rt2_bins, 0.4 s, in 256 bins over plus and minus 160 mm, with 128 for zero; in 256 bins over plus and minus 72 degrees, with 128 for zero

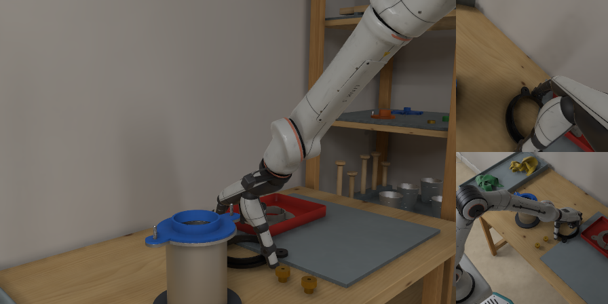R 711 -62 18, 2 -11 -99, 100 4 1, 136, tips 21 -15 175, 34 149 177, 9 150 178, -14 57 94, -30 55 85. Base. Camera 27 574 404, 74 -64 -18, -65 -76 0

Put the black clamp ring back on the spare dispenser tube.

0 128 128 128 128 128 128 16 128 134 128 128 122 128 128 121 128 128 128 128 128 128 128 128 128 128
